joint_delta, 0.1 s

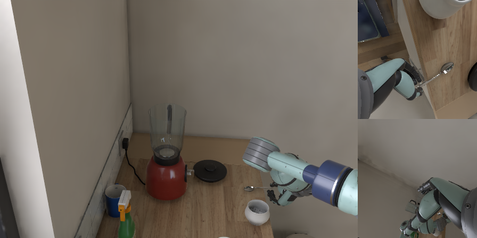R joints 42 24 0 129 -91 71 -89, 421 -81 1398, -30 95 8, 95 31 -8, 96, tips 15 -12 123, 21 106 124, 4 106 125, -13 107 122. L joints 84 48 -125 108 28 -70 -74, 561 344 914, 89 39 -23, 29 -9 95, 13, tips 16 -35 122, 23 -63 125, 6 -63 124, -10 -40 65. Torso joints 508. Camera -649 676 1876, 88 4 -48, 7 -100 3

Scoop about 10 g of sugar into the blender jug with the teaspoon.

Rt500500500 L500500502487503513493487t501485495i499509497m500508497r500500498
